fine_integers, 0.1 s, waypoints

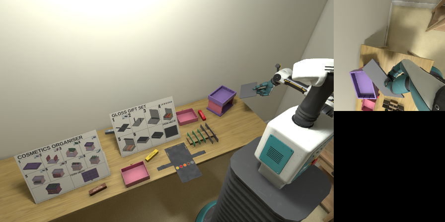R 472 -506 1016, 66 62 -43, -13 -47 -87, 0, tips 18 41 124, 19 56 125, 5 52 123, -10 40 66, -21 39 60. Base. Camera -178 667 1981, 60 -40 -69, -57 -82 -2
47182,-50591,101571,-20020,5780,-6756,0,1754,4059,12373,1933,5560,12460,514,5218,12313,-991,4012,6595,-2111,3945,5970,0,0,0

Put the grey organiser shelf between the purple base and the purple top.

46192,-47358,96595,-18628,7248,-8116,90,1886,6734,11089,1963,4016,11795,506,4345,11862,-1027,4027,6526,-2081,3946,5970,2,-64,-11
